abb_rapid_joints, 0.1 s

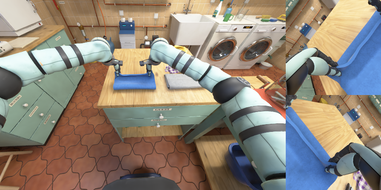R joints 92 36 -57 70 82 -88 69, 698 -71 877, -6 -1 -100, 99 15 -7, 0, tips 14 31 105, 19 41 105, 4 41 106. L joints 104 48 -83 74 95 -69 65, 697 118 879, -7 0 -100, -99 16 7, 0, tips 14 -33 106, 20 -45 106, 2 -40 105. Torso joints 139. Base. Head -3 34. Camera 223 -4 1241, 64 -4 -77, -5 -100 1
T_ROB_R: MoveAbsJ [92.1,35.9,-56.8,69.6,81.9,-88.4,69.1], vmax, fine, tool0;
T_ROB_R: g_MoveTo 0.0;
T_ROB_R: Set_thumb [13.7,30.8,105.4];
T_ROB_R: Set_index [19.2,41.0,105.2];
T_ROB_R: Set_middle [4.3,41.0,105.9];
T_ROB_L: MoveAbsJ [104.4,47.9,-83.1,73.8,94.8,-69.3,65.4], vmax, fine, tool0;
T_ROB_L: g_MoveTo 0.0;
T_ROB_L: Set_thumb [13.9,-33.3,106.1];
T_ROB_L: Set_index [20.0,-44.8,106.3];
T_ROB_L: Set_middle [2.2,-40.2,105.2];
Set_torso [139.5];
Set_base [0.0,0.0,0.0];
Set_head [-3.0,34.4];

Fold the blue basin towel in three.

T_ROB_R: MoveAbsJ [92.6,33.4,-56.8,63.6,82.5,-87.7,65.8], vmax, fine, tool0;
T_ROB_R: g_MoveTo 0.2;
T_ROB_R: Set_thumb [15.0,52.1,97.3];
T_ROB_R: Set_index [16.6,28.9,99.6];
T_ROB_R: Set_middle [4.3,34.1,102.4];
T_ROB_L: MoveAbsJ [103.7,44.8,-83.0,68.2,96.6,-70.0,62.5], vmax, fine, tool0;
T_ROB_L: Set_thumb [14.9,-58.2,96.4];
T_ROB_L: Set_index [15.9,-28.2,99.2];
T_ROB_L: Set_middle [3.8,-34.0,101.6];
Set_base [-0.2,0.0,0.0];
Set_head [-3.0,34.5];
